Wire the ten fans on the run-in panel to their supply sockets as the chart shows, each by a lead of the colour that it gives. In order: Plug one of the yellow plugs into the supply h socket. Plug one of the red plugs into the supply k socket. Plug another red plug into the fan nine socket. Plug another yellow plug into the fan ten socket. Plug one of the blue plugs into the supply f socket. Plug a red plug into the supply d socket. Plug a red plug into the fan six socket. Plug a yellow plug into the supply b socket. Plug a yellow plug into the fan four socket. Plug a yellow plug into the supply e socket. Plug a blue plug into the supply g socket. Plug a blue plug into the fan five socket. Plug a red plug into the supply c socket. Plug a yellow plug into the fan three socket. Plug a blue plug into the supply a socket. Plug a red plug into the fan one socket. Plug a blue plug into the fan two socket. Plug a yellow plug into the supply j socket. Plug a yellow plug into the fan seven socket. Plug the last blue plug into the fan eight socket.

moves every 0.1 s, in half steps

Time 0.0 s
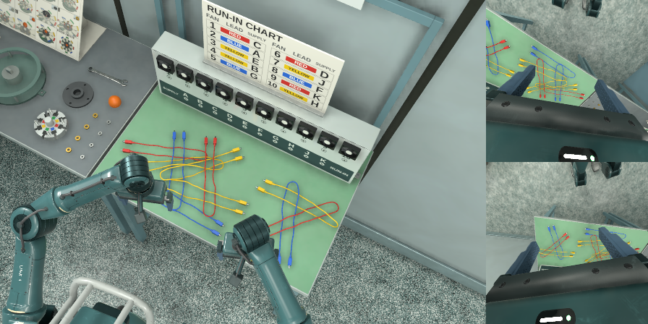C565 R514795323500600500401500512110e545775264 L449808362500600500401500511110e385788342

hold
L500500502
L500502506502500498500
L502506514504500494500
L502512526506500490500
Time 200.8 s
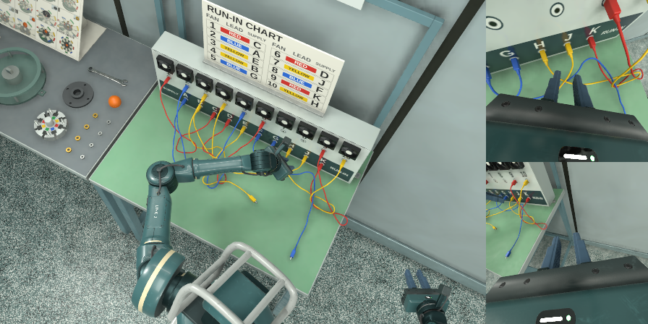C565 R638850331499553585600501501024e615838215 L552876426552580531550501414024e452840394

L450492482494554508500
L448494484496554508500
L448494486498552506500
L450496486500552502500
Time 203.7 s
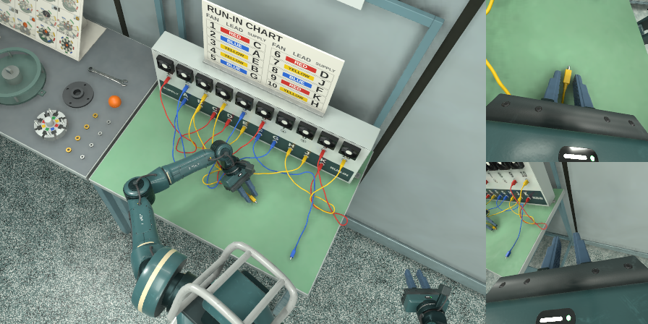C565 R638850331499553585600501501024e615838215 L524899403551571452431500427024e433855387

hold
L502502500
hold
hold
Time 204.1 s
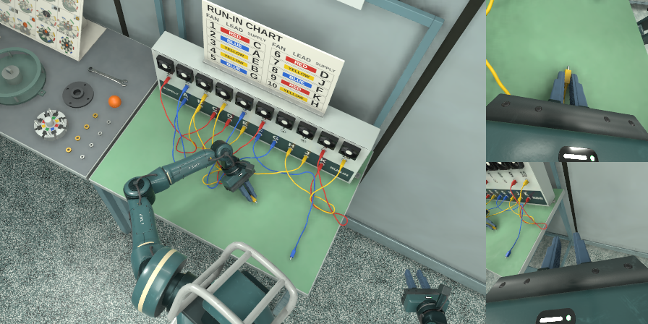C565 R638850331499553585600501501024e615838215 L524899403551571451431500427011e433855387

hold
L500488502
L500472508500494502500
L504454518502478504500
L508446526504462506500
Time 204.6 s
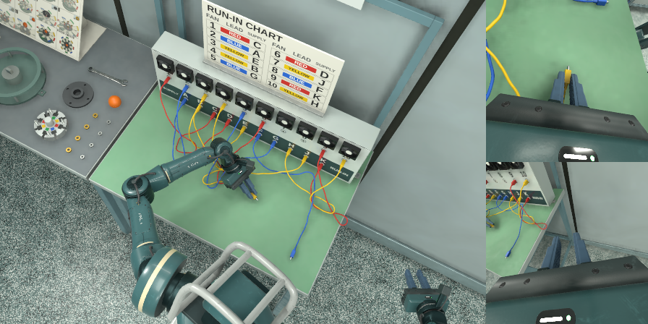C565 R638850331499553585600501501024e615838215 L524893405554572456437499423011e432853388

L512450530506454508500
L514460532506450510500
L514466534506448512500
L514468534504448512500
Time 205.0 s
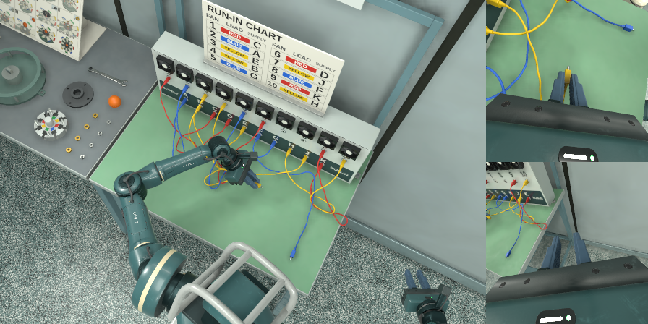C565 R638850331499553585600501501024e615838215 L526885410560577476464500407011e428847388

L514468536502448512500
L516470534502450510500
L514474528502458506500
L512480522500468504500
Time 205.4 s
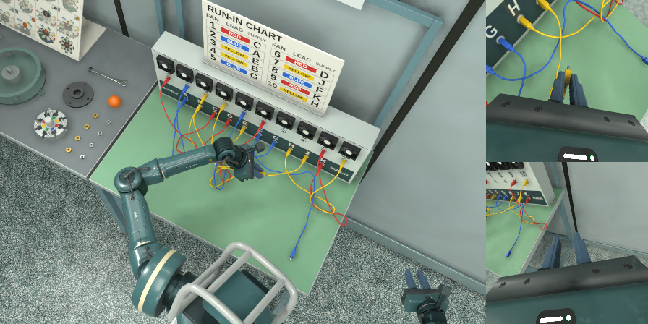C565 R638850331499553585600501501024e615838215 L530878418557582502503500400011e429841390

L506488512500482502500
L502498504500494500500
hold
L500500500
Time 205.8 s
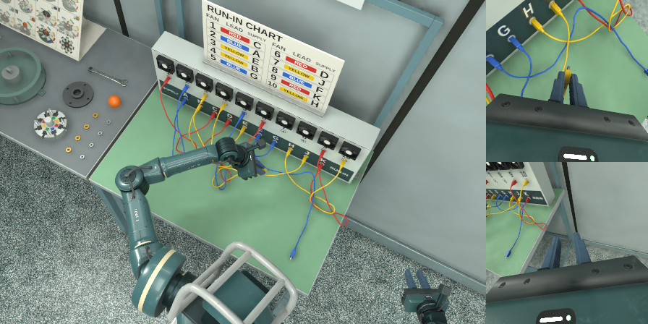C565 R638850331499553585600501501024e615838215 L531876420557582507512500401011e430841390

L500498502500498500500
L502494506500490500500
L506488514500480502500e506484504
L512478526500464500500
